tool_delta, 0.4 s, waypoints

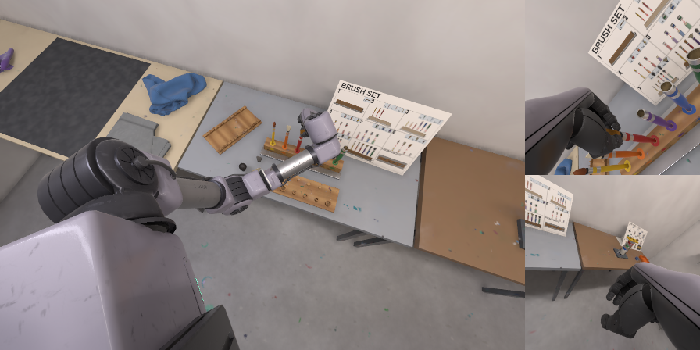R 388 565 -214, 0 100 1, 90 0 44, 24, tips 15 27 124, 22 66 125, 5 66 125, -11 40 66, -27 38 60. L 161 702 461, -28 96 9, -38 -2 -93, 5, tips 15 -34 124, 21 -54 125, 5 -54 125, -12 -43 56, -28 -41 51. Base. Head 64 68. Camera 1684, 0 93 37, 100 0 0

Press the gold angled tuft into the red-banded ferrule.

R500500500500500500501t500499500i500500500m500501500r500500500l500500499 L500500501500500500518t500510500i501488499m500487499r500502504l500502504 B500500500
